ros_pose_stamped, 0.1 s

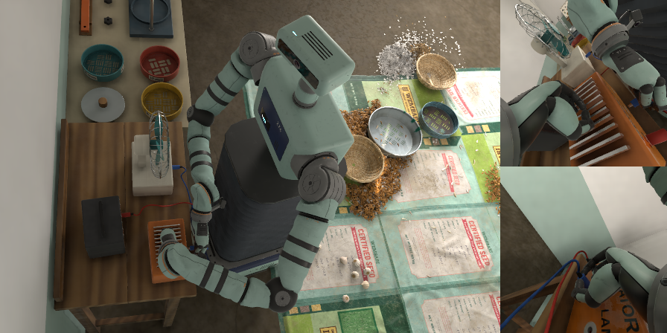R 355 197 35, 26 15 -95, 19 96 20, 4, tips 15 27 91, 16 48 92, 5 38 53. L 440 181 111, -3 1 -100, 0 100 1, 0, tips 15 -31 88, 16 -45 88, 5 -36 61. Base. Camera 609 563 1469, -32 -36 -87, -92 34 20
right_pose: {position: {x: 0.3548, y: 0.1972, z: 0.0350}, orientation: {x: 0.106, y: 0.983, z: 0.088, w: 0.123}}
right_gripper: {position: 0.0037}
right_thumb: {thumb_x: 0.0149, thumb_y: 0.0266, thumb_z: 0.0905}
right_index: {index_x: 0.0156, index_y: 0.0484, index_z: 0.0919}
right_middle: {middle_x: 0.0054, middle_y: 0.0375, middle_z: 0.0530}
left_pose: {position: {x: 0.4404, y: 0.1810, z: 0.1106}, orientation: {x: 0.000, y: -1.000, z: -0.005, w: 0.017}}
left_gripper: {position: 0.0000}
left_thumb: {thumb_x: 0.0150, thumb_y: -0.0314, thumb_z: 0.0880}
left_index: {index_x: 0.0162, index_y: -0.0452, index_z: 0.0883}
left_middle: {middle_x: 0.0052, middle_y: -0.0363, middle_z: 0.0611}
base: {forward: 0.0000, left: 0.0000, turn_left: 0.000}

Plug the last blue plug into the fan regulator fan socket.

right_pose: {position: {x: 0.3555, y: 0.1977, z: 0.0347}, orientation: {x: 0.106, y: 0.983, z: 0.088, w: 0.123}}
right_gripper: {position: 0.0005}
right_thumb: {thumb_x: 0.0156, thumb_y: 0.0317, thumb_z: 0.0885}
right_index: {index_x: 0.0163, index_y: 0.0435, index_z: 0.0892}
right_middle: {middle_x: 0.0054, middle_y: 0.0375, middle_z: 0.0529}
left_pose: {position: {x: 0.4393, y: 0.1810, z: 0.1013}, orientation: {x: -0.002, y: -1.000, z: -0.006, w: 0.020}}
left_thumb: {thumb_x: 0.0141, thumb_y: -0.0304, thumb_z: 0.0901}
left_index: {index_x: 0.0147, index_y: -0.0486, index_z: 0.0909}
left_middle: {middle_x: 0.0048, middle_y: -0.0365, middle_z: 0.0607}
base: {forward: 0.0001, left: 0.0000, turn_left: 0.000}
